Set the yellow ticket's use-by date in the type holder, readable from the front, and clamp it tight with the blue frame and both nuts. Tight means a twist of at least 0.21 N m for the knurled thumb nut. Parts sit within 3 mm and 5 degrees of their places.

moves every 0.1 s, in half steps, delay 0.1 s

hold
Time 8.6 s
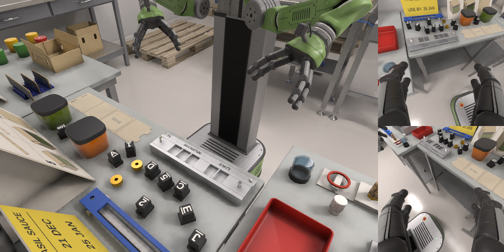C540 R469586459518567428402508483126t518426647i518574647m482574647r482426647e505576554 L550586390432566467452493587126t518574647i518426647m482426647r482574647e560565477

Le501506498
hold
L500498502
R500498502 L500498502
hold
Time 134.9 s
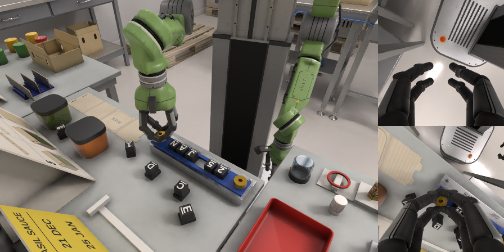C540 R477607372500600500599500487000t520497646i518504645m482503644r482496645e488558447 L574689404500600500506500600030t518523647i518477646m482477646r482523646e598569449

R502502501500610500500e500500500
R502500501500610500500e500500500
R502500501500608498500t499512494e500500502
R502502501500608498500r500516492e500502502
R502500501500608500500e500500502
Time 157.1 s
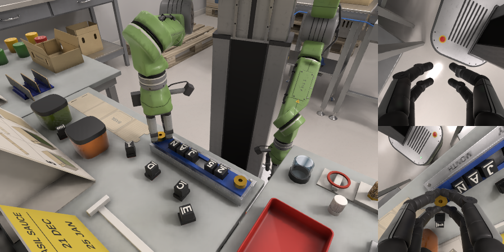C540 R477608372500600500516500401000t519494646i518505646m482506646r482495646e488557447 L574689404500600500506500600030t518523647i518477646m482477646r482523646e599569450

R500498502498612500500e500502502
R500498502500612500500e500498500
R500498502500614500500e500498500
R502498501500614500500e500500500
R502498501498612500500e500500502
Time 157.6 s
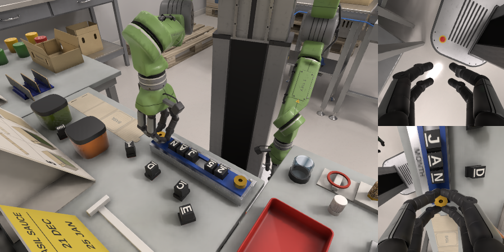C540 R477608372499600500416500445000t519494646i518505646m482506646r482495646e488558447 L574689404500600500506500600030t518523647i518477646m482477646r482523646e599570450

R502498501498612500500e500500502
R502498501500612500500e500496500
R502498501500612500500e500498500
R500498502498606500500
R502498501498568500500
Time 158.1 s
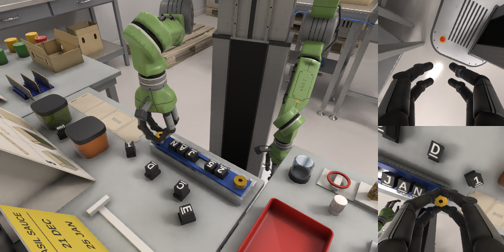C540 R477608372500600501406499534000t519494646i518505646m482506646r482495646e488557447 L574689404500600500506500600030t518523647i518477646m482477646r482523646e599569450

R502498500500526500500
hold
hold
Rr500518490
R502498500500496500500t499506496i500489494m500488494r500511494
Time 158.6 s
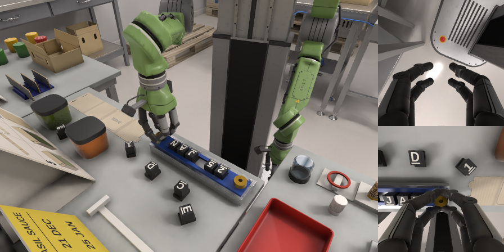C540 R477608372500600500421499561000t519494646i518505646m482506646r482495646e488556447 L574689404500600500506500600030t518523647i518477646m482477646r482523646e599570450

R502496500500492500500t499496499i500503498m500502498r500497498e500508500 Le500498500
R500496500500486500500t500489501i500512501m500511501r500488501
R502494500500464500500t500489501i500514501m500512501r500487501
R500492502500440500500t500490502i500514502m500511502r500487502
R500498502500412500500t500496501i500507501r500493501
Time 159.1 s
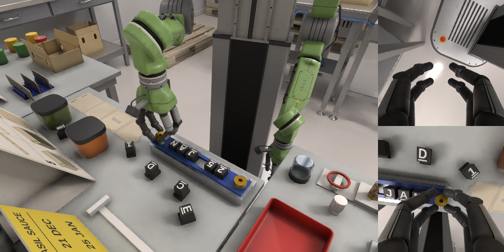C540 R477607372499600500407499537018t519483646i518517646m482516647r482483647e488558447 L574689404500600500506500600030t518523647i518477646m482477646r482523646e599569450

R498500500500392498500t500499500i500501500m500502500r500498500
R498500500500382500500r500501500
R500500500500382500500
R500500502500382500500
R500500502502380500500
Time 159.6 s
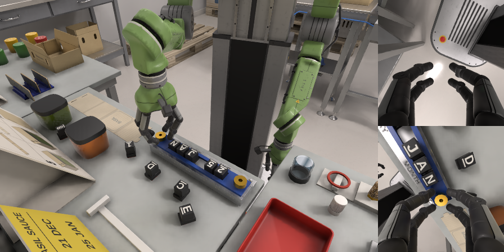C540 R477607372500600500421500438021t519482647i518518646m482518647r482482647e488562447 L574689404500600500506500600030t518523647i518477646m482477646r482523646e599569450

R500500500502380500500
R500500498500380500500
R500500500500382500500
R500500502500382500500
R500498500500382500500e500502498
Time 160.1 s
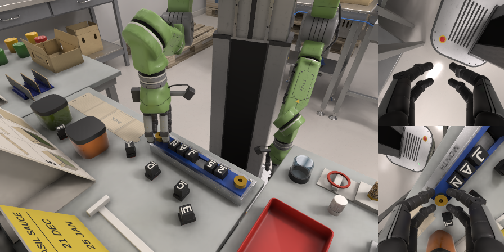C540 R477607372500600500509500400021t519482646i518518646m482518647r482482647e488565445 L574689404500600500506500600030t518523647i518477646m482477646r482523646e599569450

R498500500500382500500
R500500500500380500500e500500498
R500500500500380500500e500498500
R500500502500382502500e500494500
R500500502500382502500
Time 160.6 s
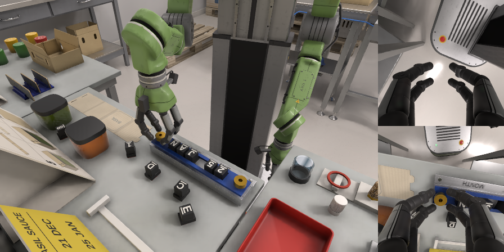C540 R477607372500600500593500463021t519482646i518518646m482518647r482482647e488566445 L574689404500600500506500600030t518523647i518477646m482477646r482523646e598569449

R500498502500382500500e500502498 Le500502500
R500500500500380500500e500500498
R500502500500380500500e500496500 Le500502502
R500502500500380500500
R499502502500382500500e500504500 Le500502500
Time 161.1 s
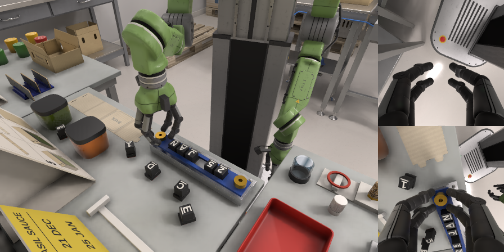C540 R477608372500600500575500566021t519482646i518518646m482518647r482482647e488566445 L574689404500600500506500600030t518523647i518477646m482477646r482523646e598569449

R500502502500382502500e500502500
R500502500500380502500e500502498
R500500500500388500500
R500500500500430500500
R500498500
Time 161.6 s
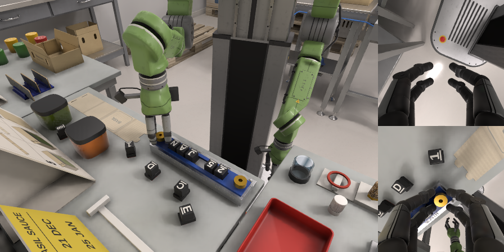C540 R477608372500600500479500598021t519482646i518518646m482518647r482482647e488568445 L574689404500600500506500600030t518523647i518477646m482477646r482523646e599569450

R500500502500496500500
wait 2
Rt500503500i500498500m500497500r500503500
Rt500505500i500495500m500495500r500505500
Rm500495500r500505500
Rt500505500i500495500m500495500r500506500
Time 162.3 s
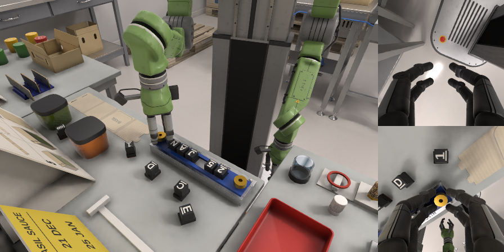C540 R477608372500600500477500597017t519484647i518517646m482516647r482484647e488568445 L574689404500600500506500600030t518523647i518477646m482477646r482523646e599569450

Rt500505500i500495500m500495500r500506500
Rt500505500i500495500m500495500r500506500
Rt500505500i500495500m500494500r500506500
Rt500505500i500498500m500494500r500506500
Rt500506500i500500499m500495500
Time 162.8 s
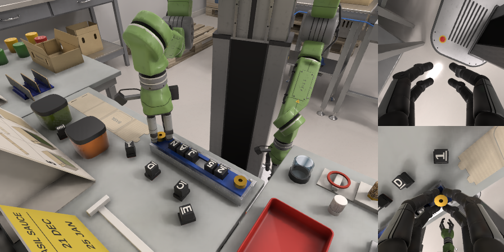C540 R477608372500600500477500597004t519490647i518511647m482509647r482491647e488568445 L574689404500600500506500600030t518523647i518477646m482477646r482523646e599569450

Rt500505497i500492496m500493496r500508495
Rt499509494i500484492m500486492r500515491
Rt499512492i500479490m500481489r500520488
R500498500500508500500
R500498500500542500500
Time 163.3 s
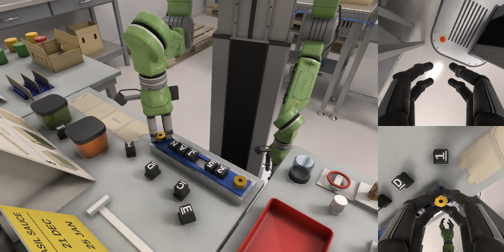C540 R477608372500600500477500597000t519495645i518507645m482506646r482494646e488568445 L574689404500600500506500600030t518523647i518477646m482477646r482523646e599569450

R500498502500578500500
R500498500498598500500t499507497i500489495m500488494r500513494
R500500500498602500500
R500500500500600500500
R500500500500602500500
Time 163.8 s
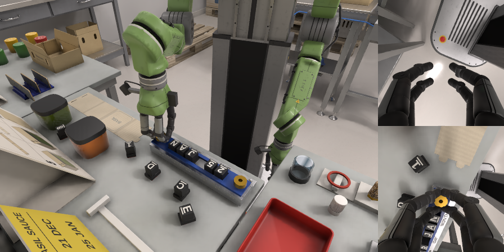C540 R477609372500600500551500586000t519494645i518507645m482506646r482495646e488564446 L574689404500600500506500600030t518523647i518477646m482477646r482523646e599569450

R500500500500602500500
R500500500500602500500
R500500502500600500500
R500500502500600500500
R500500502500602500500i500488494m500486493r500514493e500492502
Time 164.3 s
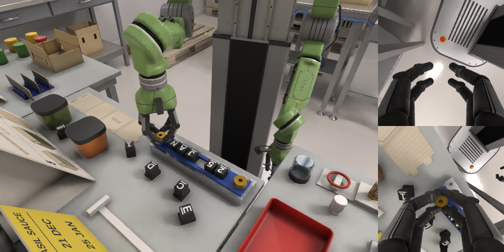C540 R477609372500600500599500511000t519494646i518506645m482507646r482495646e488558447 L574689404500600500506500600030t518523647i518477646m482477646r482523646e599569450

R500500502500602500500i500489495m500487494r500513494
R500500502500602500500i500488494m500486493r500514493e500500502
R500500502498602500500
R500500502500602500500t500510495i500486493m500484492r500515492e500504502 Le500500502
R500500502500602500500t500511495i500484493m500482491r500517491e500504498
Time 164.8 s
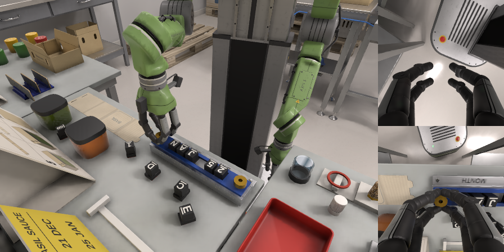C540 R477609372499600500567500426000t519494646i518506645m482507646r482496646e488558447 L574689404500600500506500600030t518523647i518477646m482477646r482523646e599570450

R500500502500600500500t500512494i500483492m500481490r500518490e500502500
R500498502500600500500e500500502
R500498502500602500500t499508496i500489494m500483492r500515492e500498502
R500498502498602500500t499510495i500489494m500483491r500513493e500498502
R500498502498602500500t499510495i500491495m500484492r500511494e500498502
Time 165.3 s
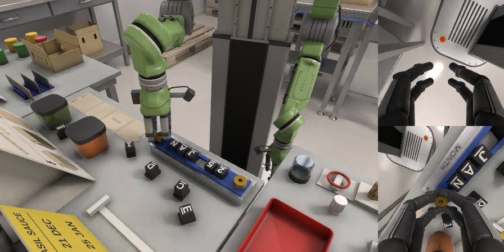C540 R477609372500600500481500402000t519495645i518501643m482507646r482500644e488558447 L574689404500600500506500600030t518523647i518477646m482477646r482523646e599569450

R500498502500602500500t499508497i500494497m500486494r500508496e500502500
R500498500500602500500t499509496i500492496m500484493r500510495
R500498500500602500500t499511495i500490495m500482491r500511494e500502500 Le500498500
R500498502498602500500t499513493i500488493m500479489r500514492e500504500
R500498500498602500500e500502502
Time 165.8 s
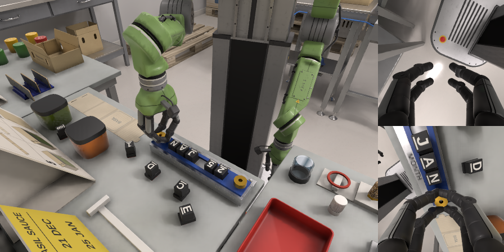C540 R477609372500600501414500449000t519494646i518501643m482507647r482501644e488558447 L574689404500600500506500600030t518523647i518477646m482477646r482523646e599570450

R500498500500604500500e500496500
R500496502500596500500i500488494e500500498
R500496502500562500500r500513493
hold
hold
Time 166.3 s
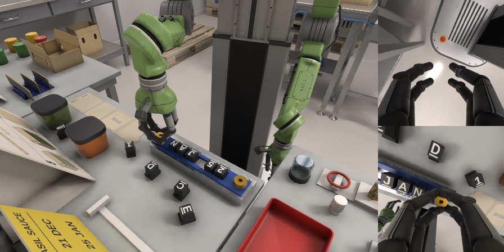C540 R477609372500600500404500527000t519492647i518500643m482509647r482502643e488558447 L574689404500600500506500600030t518523647i518477646m482477646r482523646e599569450

hold
Rt500513494i500492495m500480490r500510494
R500496502500498500500t500503497i500502499m500491495r500498499
R500496502500496500500t500493499i500514502m500504498r500485502
R500494502498490500500t500489500i500518503m500509499r500480503
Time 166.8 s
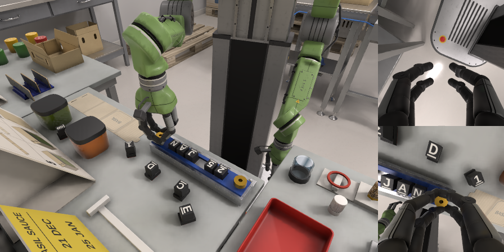C540 R477609372500600501404500527000t519493646i518500643m482508647r482501643e488558447 L574689404500600500506500600030t518523647i518477646m482477646r482523646e599569450

R500490502498470500500t500489501i500521505m500511500r500478504
R500490502500446500500i500523505m500509501r500476505
R500496500500422500500i500516503m500503501r500482503
R500500500500404500500i500502500r500497500
R500500500502396500500t500501500i500496500r500504500
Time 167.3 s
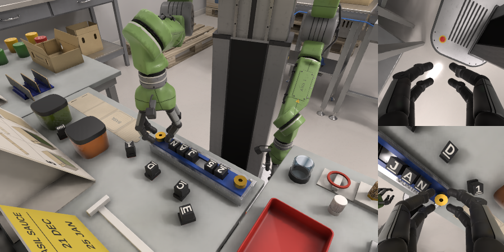C540 R477608372500600500402500480026t519481646i518524647m482519647r482476647e488560447 L574689404500600500506500600030t518523647i518477646m482477646r482523646e599569450

R500500500502394500500
R500500500500394500500r500504500
R500502502500394500500
R500504502500396500500
R500504500500396500500
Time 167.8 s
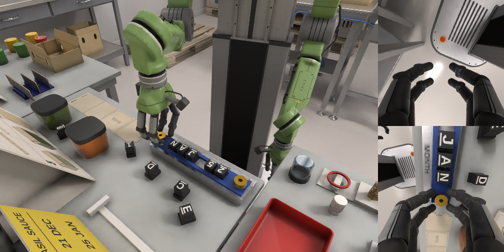C540 R477608372500600500453500412020t519482646i518519647m482518647r482481647e488563446 L574689404500600500506500600030t518523647i518477646m482477646r482523646e599569450

R500500500500394500500
R500500500502402500500
R500500500502438500500
R500500500500476500500
hold
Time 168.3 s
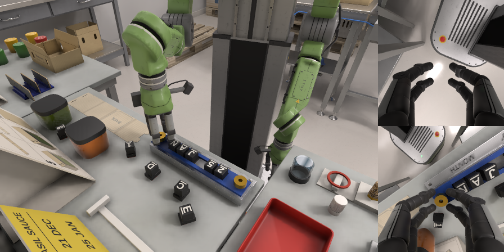C540 R477608372500600500535500406019t519482646i518518647m482518647r482481647e488566445 L574689404500600500506500600030t518523647i518477646m482477646r482523646e599569450

hold
Rt500502501i500497500m500496500r500504500
Rt500504501i500495500m500494500r500506500
Rt500505500i500494500
Rt500506500i500494500m500494500r500506500
Rt500506500i500494500m500494500r500506500
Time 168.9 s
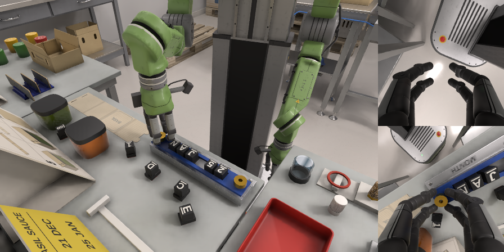C540 R477608372500600500537500407012t519486647i518514647m482514647r482486647e488567445 L574689404500600500506500600030t518523647i518477646m482477646r482523646e599569450

Rt500505500i500494500m500494500r500506500
Rt500506500i500494500m500493500r500506500
Rt500502499i500497498m500496498r500504498
Rt500505497i500492495m500491495r500509495
Rt499508495i500487493m500487492r500514492
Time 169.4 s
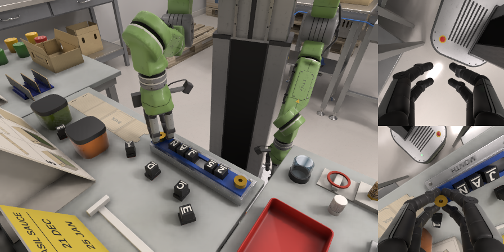C540 R477608372500600500537500407000t519493647i518508647m482508648r482491647e488567445 L574689404500600500506500600030t518523647i518477646m482477646r482523646e599569450

R500498500500508500500i500486494m500486493r500515493
R500498502500540500500t499508496i500487494m500487494
R500498502500576500500r500513494
R500498502500596500500
R500498500498600500500t500509496i500487494m500486493r500512494e501484504
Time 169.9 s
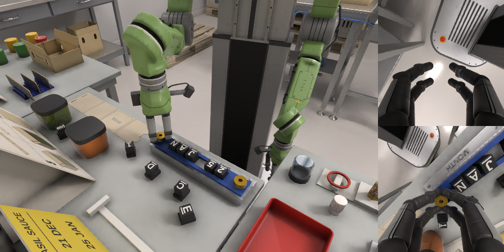C540 R477609372500600501500501400000t519494646i518505645m482505645r482497644e488564446 L574689404500600500506500600030t518523647i518477646m482477646r482523646e599569450

R500498500498598500500i500491495m500488494r500508496
R500496502500600500500t500511495i500491495m500484492r500509495
R500496502500600500500t500513493i500490494m500481490r500510494e500482502
R500496500498596500500t500514493i500489494m500479490r500511494
R500496502498572500500
